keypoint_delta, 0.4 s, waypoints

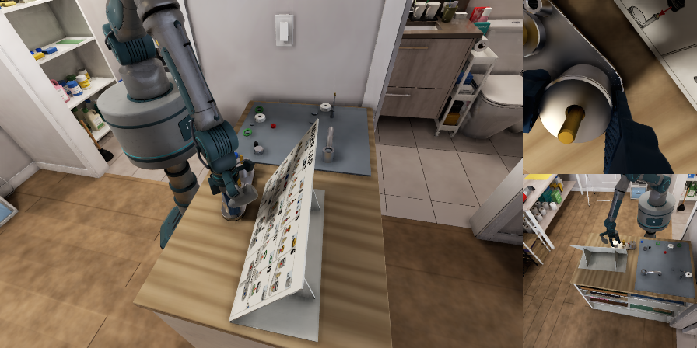R -125 576 446, 0 100 0, 35 0 -94, 55. Base. Camera 615, -6 70 71, 100 8 0

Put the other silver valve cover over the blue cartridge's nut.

R500503500503499490497499508 B500500500
